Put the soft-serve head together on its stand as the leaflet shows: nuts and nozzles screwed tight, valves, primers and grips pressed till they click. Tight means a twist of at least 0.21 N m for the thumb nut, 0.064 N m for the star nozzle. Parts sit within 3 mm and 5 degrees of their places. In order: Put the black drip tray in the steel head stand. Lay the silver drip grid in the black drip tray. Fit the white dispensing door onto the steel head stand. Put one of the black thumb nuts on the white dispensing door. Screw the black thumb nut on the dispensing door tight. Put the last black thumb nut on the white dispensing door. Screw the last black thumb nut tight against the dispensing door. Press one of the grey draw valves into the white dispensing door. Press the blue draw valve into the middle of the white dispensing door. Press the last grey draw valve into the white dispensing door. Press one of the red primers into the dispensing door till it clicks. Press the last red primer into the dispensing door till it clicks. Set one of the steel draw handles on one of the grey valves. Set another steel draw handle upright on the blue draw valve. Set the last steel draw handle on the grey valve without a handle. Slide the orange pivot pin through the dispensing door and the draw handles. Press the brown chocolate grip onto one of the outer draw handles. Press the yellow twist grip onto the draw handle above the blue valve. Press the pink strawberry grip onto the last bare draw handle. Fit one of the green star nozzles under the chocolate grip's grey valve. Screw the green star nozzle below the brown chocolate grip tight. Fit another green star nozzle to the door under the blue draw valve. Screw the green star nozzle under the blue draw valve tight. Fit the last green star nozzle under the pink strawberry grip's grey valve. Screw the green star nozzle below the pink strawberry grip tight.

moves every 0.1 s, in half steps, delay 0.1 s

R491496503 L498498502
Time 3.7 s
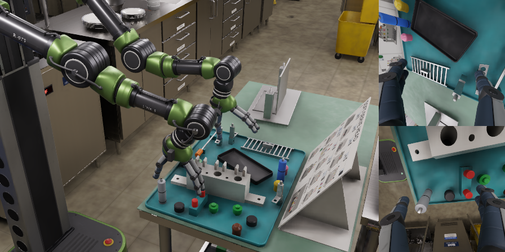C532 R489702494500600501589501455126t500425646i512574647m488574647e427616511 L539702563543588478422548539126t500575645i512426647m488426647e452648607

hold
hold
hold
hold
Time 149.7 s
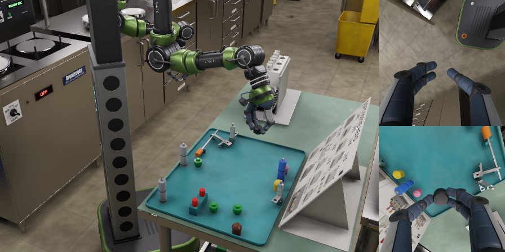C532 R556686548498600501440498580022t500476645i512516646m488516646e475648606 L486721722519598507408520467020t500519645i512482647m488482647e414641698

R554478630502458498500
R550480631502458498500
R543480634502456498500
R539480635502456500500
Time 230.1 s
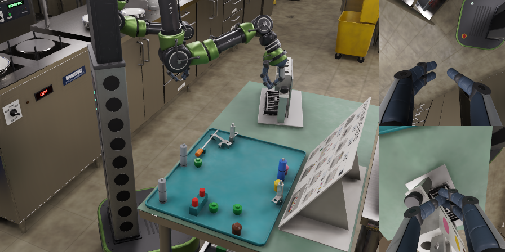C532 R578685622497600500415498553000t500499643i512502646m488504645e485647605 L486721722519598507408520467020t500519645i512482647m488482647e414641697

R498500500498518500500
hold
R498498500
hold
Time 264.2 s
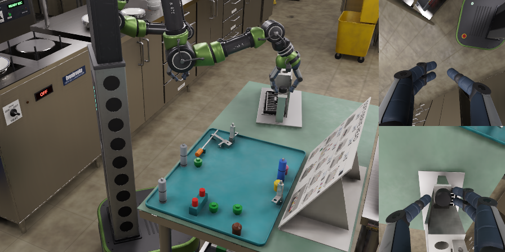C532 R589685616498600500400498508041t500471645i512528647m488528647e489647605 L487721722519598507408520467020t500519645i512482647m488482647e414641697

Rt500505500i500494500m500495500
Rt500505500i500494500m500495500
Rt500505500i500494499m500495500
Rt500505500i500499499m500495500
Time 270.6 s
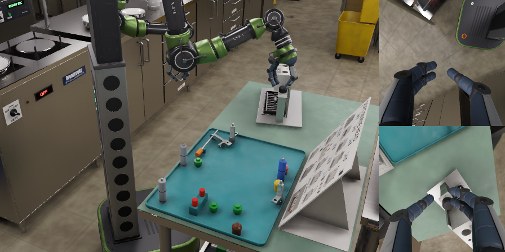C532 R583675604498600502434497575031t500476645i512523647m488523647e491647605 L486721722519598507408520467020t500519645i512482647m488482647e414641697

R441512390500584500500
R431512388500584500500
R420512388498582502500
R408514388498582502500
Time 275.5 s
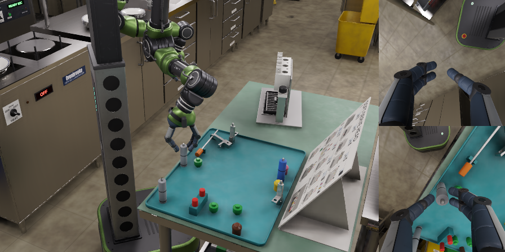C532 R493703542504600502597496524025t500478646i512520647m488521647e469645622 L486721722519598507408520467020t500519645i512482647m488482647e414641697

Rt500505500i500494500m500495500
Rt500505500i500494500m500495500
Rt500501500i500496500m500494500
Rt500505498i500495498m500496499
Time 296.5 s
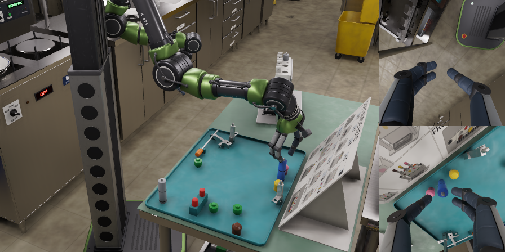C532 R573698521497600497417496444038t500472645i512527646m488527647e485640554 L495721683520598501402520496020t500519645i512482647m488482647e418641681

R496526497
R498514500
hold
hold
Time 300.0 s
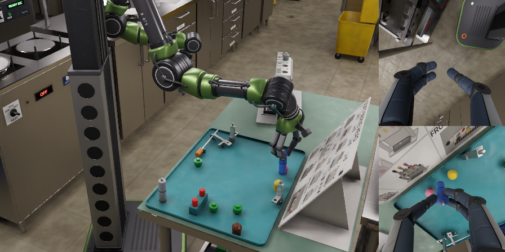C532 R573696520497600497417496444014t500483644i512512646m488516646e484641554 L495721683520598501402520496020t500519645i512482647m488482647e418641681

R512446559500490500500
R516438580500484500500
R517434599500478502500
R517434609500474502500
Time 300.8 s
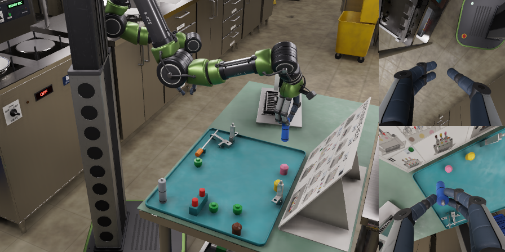C532 R578677547497600495431494428014t500483644i512512646m488516646e487641561 L495721683520598501402520496020t500519645i512482647m488482647e418641681

R522444624502468502500t500514494i500488495m500486495
R521444624500466502500t500513495i500489496m500487495
R521444622500466502500t500512495i500490496m500488496
R521444622500466500500
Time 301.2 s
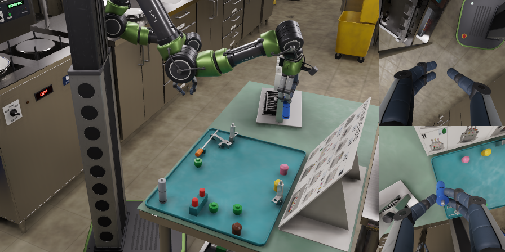C532 R582668568497600495445494416014t500483645i512512646m488516646e493639566 L495721683520598501402520496020t500519645i512482647m488482647e418641681

R521446622502466500500
R521448622500466502500
R521450622500466502500
R521450624500466500500
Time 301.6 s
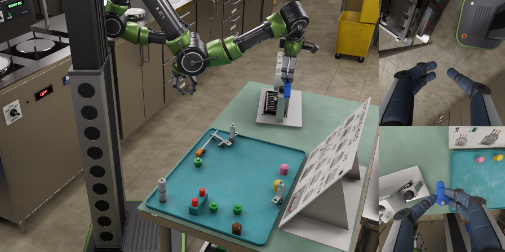C532 R586659589497600494464493407014t500483644i512512646m488516646e501635573 L495721683520598501402520496020t500519645i512482647m488482647e418641681

R521452624500468500500
R521452624500468500500
R522456624500468500500
R523460622502470500500
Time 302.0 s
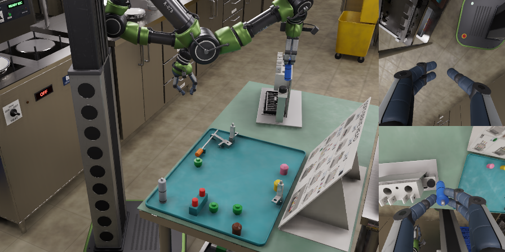C532 R589651610498600492482492402014t500483644i512512646m488516646e510628582 L495721683520598501402520496020t500519645i512482647m488482647e418641681

R521470611502474500500
R517478597500480500500t500513495i500489496m500487495
R512486579500484500500t500515494i500488495m500485494
R510490567500486500500t500513496i500489496m500487495
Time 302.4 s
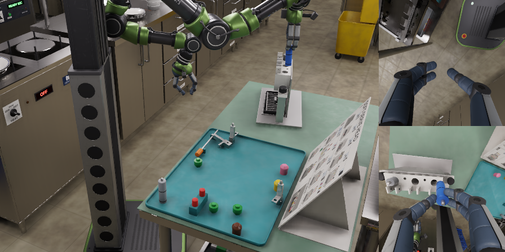C532 R593646630498600492499492400014t500483644i512512646m488516646e517619592 L495721683520598501402520496020t500519645i512482647m488482647e418641681

R508496556502488500500t500512496i500490496m500488495
R505500552502490498500
R504508545500492498500
R505514541500494498500
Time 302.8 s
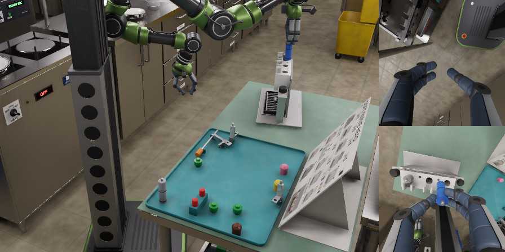C532 R595645641499600492506492400014t500483645i512512646m488515646e520614598 L495721683520598501402520496020t500519645i512482647m488482647e418641681

R504522533500496500500
R504526525
R501524514500498500500
R499522508
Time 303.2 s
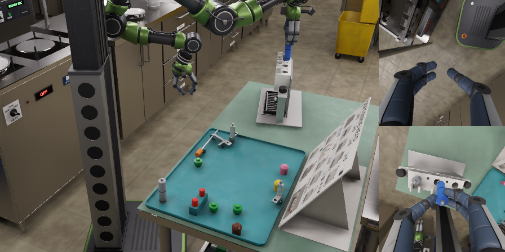C532 R596649647499600492509492401014t500483645i512512646m488515646e521611601 L495721683520598501402520496020t500519645i512482647m488482647e418641681

hold
R498506500
hold
hold
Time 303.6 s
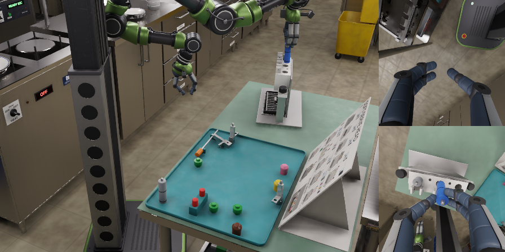C532 R597652649499600492509492401014t500483645i512512646m488515646e521611602 L495721683520598501402520496020t500519645i512482647m488482647e418641681

hold
hold
hold
hold
R496498497
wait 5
R497498495
hold
hold
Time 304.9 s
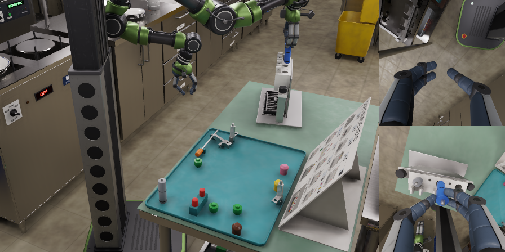C532 R597652649499600492509492401014t500483645i512512646m488515646e521611601 L495721683520598501402520496020t500519645i512482647m488482647e418641681

hold
R498498500
R496502499
R496506501
R494510501
R496512501
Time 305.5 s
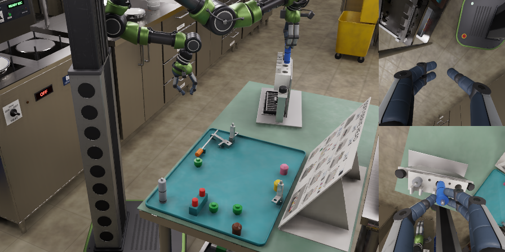C532 R597652649499600492509492401014t500483645i512512646m488515646e521612601 L495721683520598501402520496020t500519645i512482647m488482647e418641681

R496512499
R496512497
R498514498
R498514498
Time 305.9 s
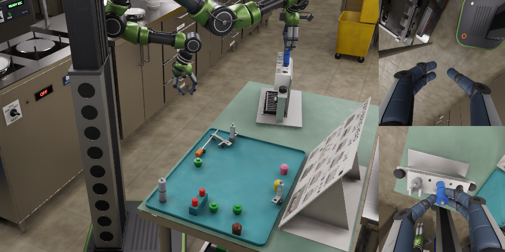C532 R596655649499600492509492401014t500483645i512512646m488515646e520612601 L495721683520598501402520496020t500519645i512482647m488482647e418641681

R498514498
R496516497t500514495i500489496m500486495
R498520498t500516494i500488495m500485494
R500500498500500500500t500518492i500486494m500483493
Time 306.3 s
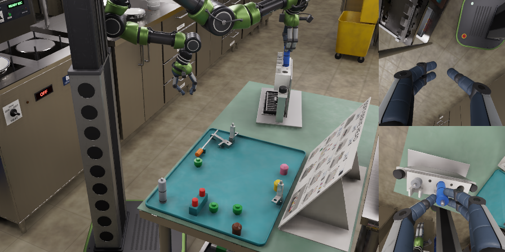C532 R596656649500600492509492401013t500483645i512511646m488515646e520612601 L495721683520598501402520496020t500519645i512482647m488482647e418641681

R501498496
hold
hold
hold
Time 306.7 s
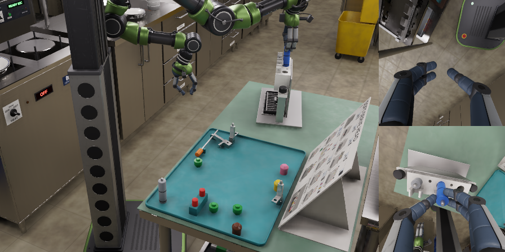C532 R597656649499600492509492401013t500483644i512511645m488515645e521612601 L496721683520598501402520496020t500519645i512482647m488482647e419641681

hold
R494496497
R496492497
Rt500512496i500491496m500487495
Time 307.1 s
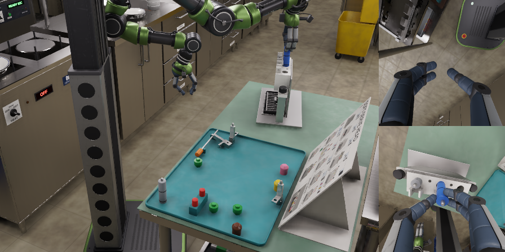C532 R596656649499600492509492401013t500483644i512511645m488515646e520612601 L495721683520598501402520496020t500519645i512482647m488482647e418641681

R498494498t500511496m500488495
hold
Rt500512496i500492497
hold
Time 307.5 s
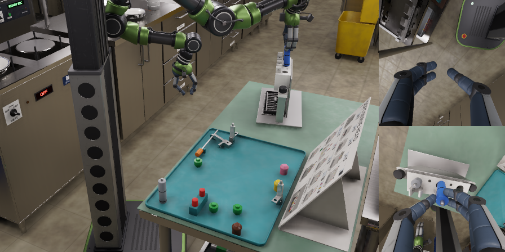C532 R596655649499600492509492401014t500482645i512511645m488515646e520612601 L495721683520598501402520496020t500519645i512482647m488482647e418641681

hold
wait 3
R498496498504500503500
R501496496509500508500
R503498496513500508500
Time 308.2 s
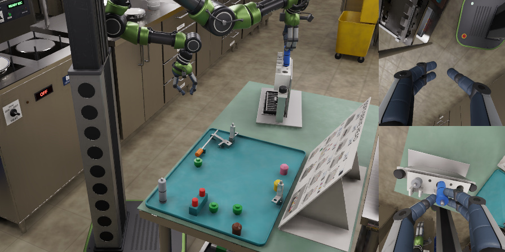C532 R596655649499600493509493401014t500482645i512511646m488515645e520612601 L495721683520598501402520496020t500519645i512482647m488482647e418641681

R503504496
R498510498
R498512498
R496512497
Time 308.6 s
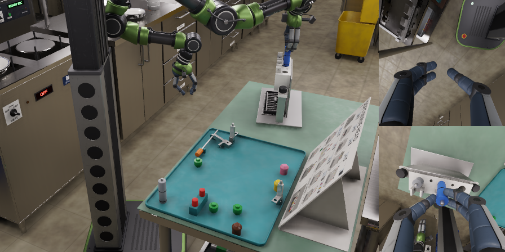C532 R597656649495600498510498400014t500482645i512511646m488515645e522611600 L495721683520598501402520496020t500519645i512482647m488482647e418641681

R496516499t500515494i500490496m500487495
R496520497t500517493i500489495m500485494
R498524498t500519492i500487495m500484494
R500498498i500488495
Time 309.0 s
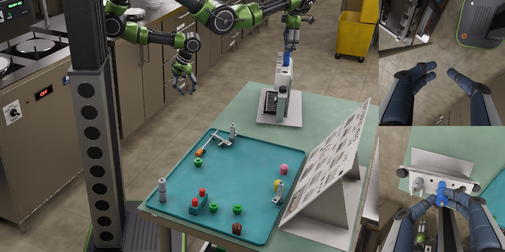C532 R597656649496600498510498400013t500483645i512511645m488515645e522611600 L495721683520598501402520496020t500519645i512482647m488482647e418641681

Rt500519491i500487495m500486495
hold
R498500498
hold
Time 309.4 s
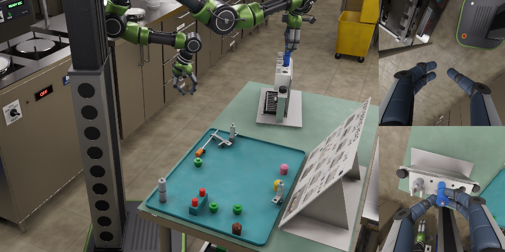C532 R598656649495600498510498400013t500484644i512511645m488516645e522611600 L496721683520598501402520496020t500519645i512482647m488482647e419641681

hold
R492496497
R494492497t500516494i500488495m500486495
Rt500512496i500491496m500488496
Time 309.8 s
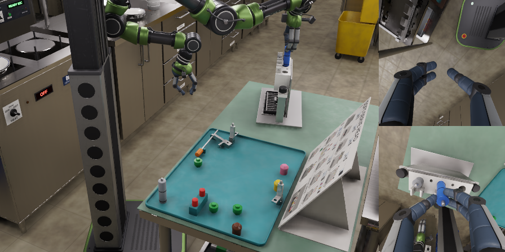C532 R597656649495600498510498400013t500484644i512511646m488516646e522611600 L495721683520598501402520496020t500519645i512482647m488482647e418641681

hold
hold
hold
hold
hold
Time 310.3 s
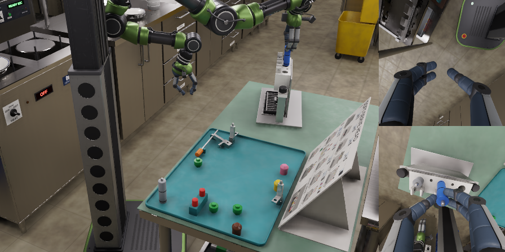C532 R597655649495600498510498400013t500483644i512511645m488516646e522611600 L495721683520598501402520496020t500519645i512482647m488482647e418641681

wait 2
R498502498
R498504498
R498508498
R496508499
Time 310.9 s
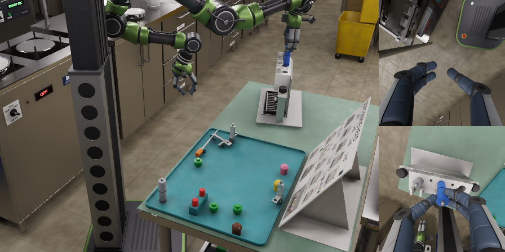C532 R597656649495600498510498400013t500483644i512511645m488516646e522611600 L495721683520598501402520496020t500519645i512482647m488482647e418641681

R496510499t500514495i500490496m500487496
Rt500516494i500489496m500486495
R498506498t500518493i500487495m500484494
Rt500519492
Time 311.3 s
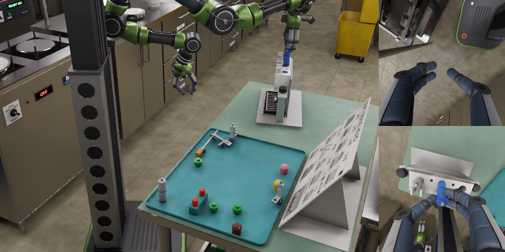C532 R597656649496600498510498400013t500483644i512511645m488516646e522611600 L495721683520598501402520496020t500519645i512482647m488482647e418641681

R499502496i500487494
R498504498t500518492
R499502496
R495500495
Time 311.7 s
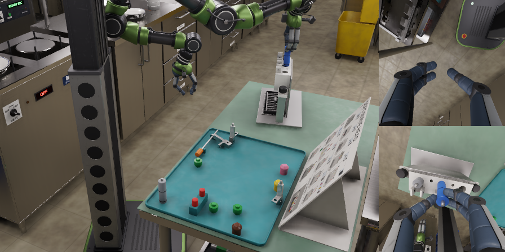C532 R597656649495600498510498400013t500483644i512511645m488516646e522611600 L496721683520598501402520496020t500519645i512482647m488482647e418641681

R492502497
R492500497
R494498501
R496500501
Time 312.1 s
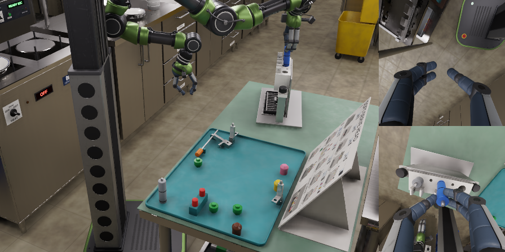C532 R597656649495600498510498400013t500484644i512511645m488516646e522611600 L495721683520598501402520496020t500519645i512482647m488482647e418641681

R496502499t500512495i500491496m500487495
R496504497t500512496i500491497m500488496
R498504500
R498506500t500513495m500487495
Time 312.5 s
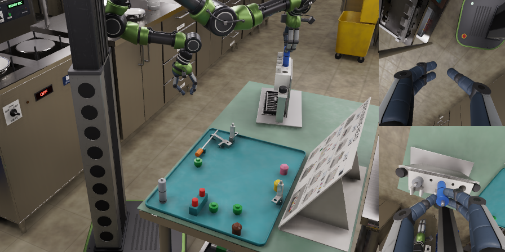C532 R596656649495600498510498400013t500483645i512511645m488516646e522612600 L495721683520598501402520496020t500519645i512482647m488482647e418641681

Rt500513495m500488495
R498504500
R498506500500500500500
R496508499
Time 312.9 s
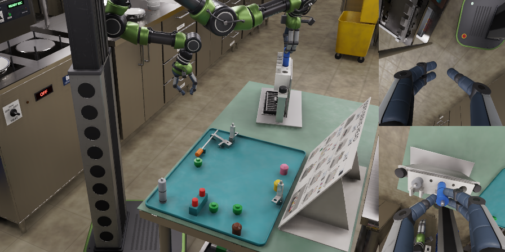C532 R597658649495600498510498400013t500483645i512511646m488516646e522612600 L495721683520598501402520496020t500519645i512482647m488482647e418641681

R498508498500500502500
R498510498
R498510498
R496510499498500500500
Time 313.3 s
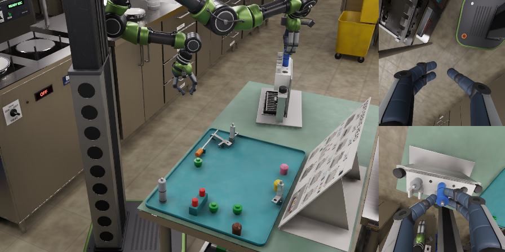C532 R597659649494600497510498400013t500483645i512511646m488516646e522611600 L495721683520598501402520496020t500519645i512482647m488482647e418641681

R496512499
R496510499
R496510497
R496510497500500500500
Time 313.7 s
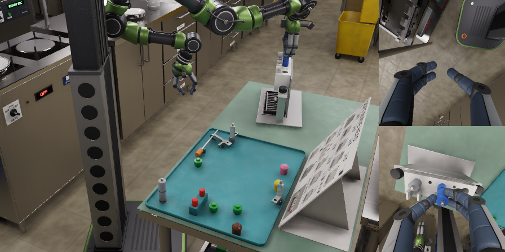C532 R596662649494600496510497401013t500483645i512511646m488516646e522611600 L495721683520598501402520496020t500519645i512482647m488482647e418641681

R498510498
R498510498
R498510498
R496510497
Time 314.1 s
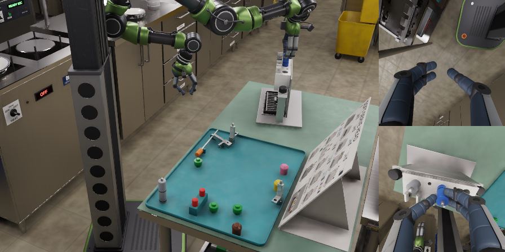C532 R597664649494600496510497401013t500483645i512511646m488516646e522611600 L495721683520598501402520496020t500519645i512482647m488482647e418641681

R496510497
R496510497
R496510497
R496510499
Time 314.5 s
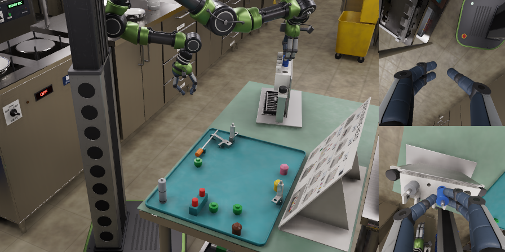C532 R596666649494600496510497401013t500483645i512511646m488516646e522611600 L495721683520598501402520496020t500519645i512482647m488482647e418641681

R496510499
R496512499
R496510497i500490496m500487495
R496510497t500515494i500489495m500485494
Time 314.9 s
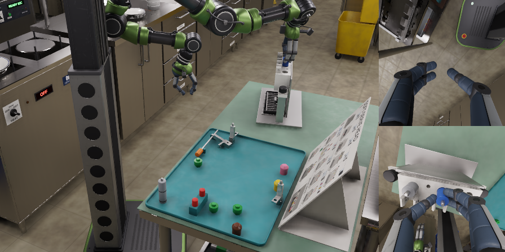C532 R596668649494600496510497401013t500483645i512511646m488516646e522612600 L495721683520598501402520496020t500519645i512482647m488482647e418641681

R496508497t500517493i500487494m500484494
R496508499500500502500t500516494i500488495m500485494
R496508499t500517493i500487494m500484493
R496508499t500518492m500483493
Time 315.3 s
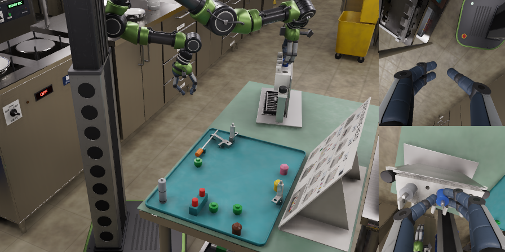C532 R597669649494600496510497401013t500483645i512511645m488516646e522611600 L495721683520598501402520496020t500519645i512482647m488482647e418641681

R496508497
R496508497
R496510497
hold
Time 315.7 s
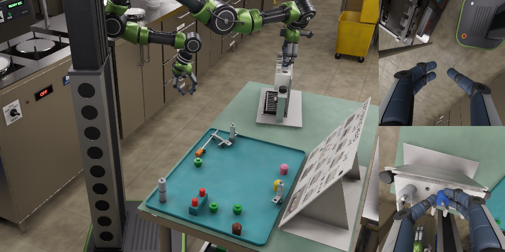C532 R597670649493600496510497401013t500484644i512511645m488516646e522611600 L495721683520598501402520496020t500519645i512482647m488482647e418641681

R496510497
hold
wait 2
R496508497498498500500
R498498500500500500500
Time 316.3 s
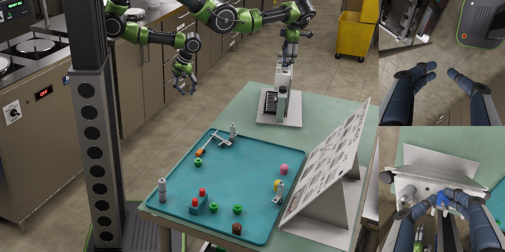C532 R597670649494600496510497401012t500484644i512511645m488516645e523610600 L495721683520598501402520496020t500519645i512482647m488482647e418641681

hold
hold
hold
hold
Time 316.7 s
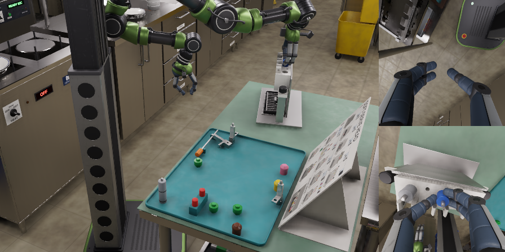C532 R597670649493600496510497401012t500484644i512511645m488516646e523610600 L496721683520598501402520496020t500519645i512482647m488482647e418641681

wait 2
R498498498
hold
Rt500514495i500488495m500484494
Rt500511497i500491497m500487495
hold
R498498500t500512496i500491496m500486495
Rm500487495
hold
R498498498502500498500t500513495m500486495
R499500496503500496500t500515494i500489495m500484494
R499504496t500517493i500487494m500483493
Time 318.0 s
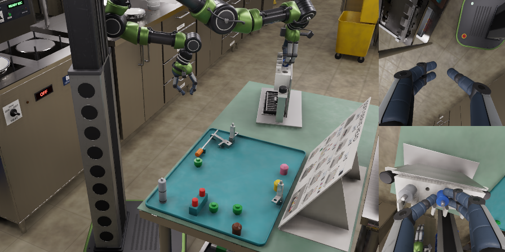C532 R597670649494600496510497401013t500483645i512511645m488516646e522610600 L495721683520598501402520496020t500519645i512482647m488482647e418641681

R498510498t500515494i500489495m500485494
R498514498t500517493i500488495m500483493
R500518498i500487494
R500522498t500517493m500482493
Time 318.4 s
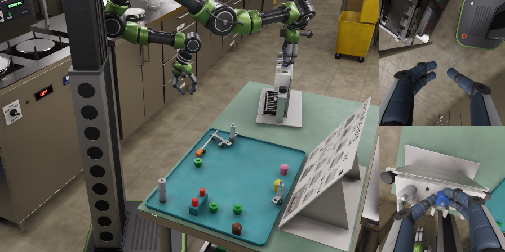C532 R597670649495600497510498400012t500483645i512510645m488516645e522611600 L495721683520598501402520496020t500519645i512482647m488482647e418641681

R500500498
Rt500519492i500488495m500485495
hold
hold
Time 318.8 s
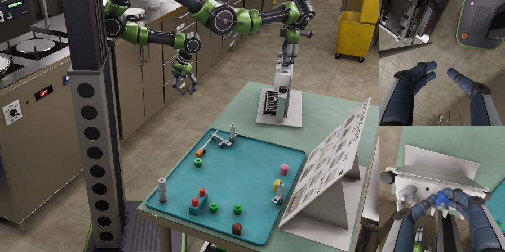C532 R597670649495600497510498401012t500484644i512510645m488516646e522611600 L495721683520598501402520496020t500519645i512482647m488482647e419641681

hold
hold
hold
hold
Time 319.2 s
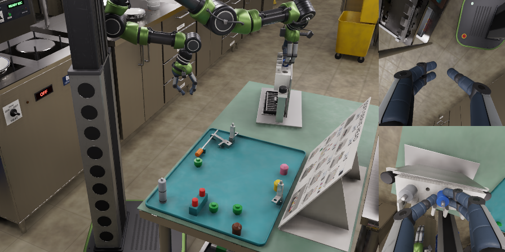C532 R597670649495600497510498401012t500484644i512510645m488516646e522611600 L495721683520598501402520496020t500519645i512482647m488482647e418641681

R499500496
hold
hold
hold
R498498498
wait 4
